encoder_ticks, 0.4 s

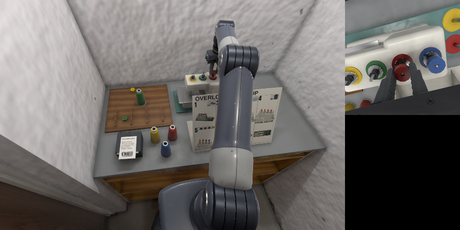R joints 15 68 29 0 83 163, 695 -166 225, 0 0 -100, 4 -100 0, 26. Torso joints 591. Base. Head -7 54. Camera 14 144 818, 58 -7 -81, -13 -99 0
2216,2822,2380,2050,2990,3904,26,591,0,0,2048,1965,2662

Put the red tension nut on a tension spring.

2215,2823,2379,2049,2992,3701,36,591,0,0,2048,1966,2661
